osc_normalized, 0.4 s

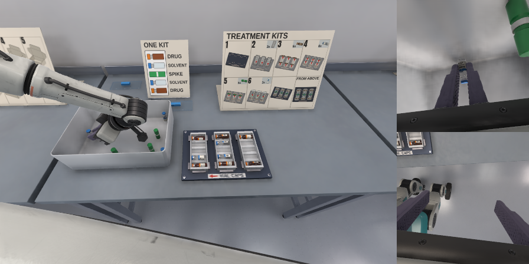R 290 -329 322, 0 0 -100, 0 -100 0, 128. L 415 451 32, -1 82 -58, -100 -2 0, 15. Base. Head 10 52. Camera 144 13 488, 60 11 -79, 17 -98 0

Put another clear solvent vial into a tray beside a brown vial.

[0.000, 0.000, 0.000, 0.000, 0.000, 0.000, -1.00, 0.009, -0.076, 0.180, -0.070, 0.001, 0.012, 0.87, 0.000, 0.000, 0.000, 0.000, 0.000]
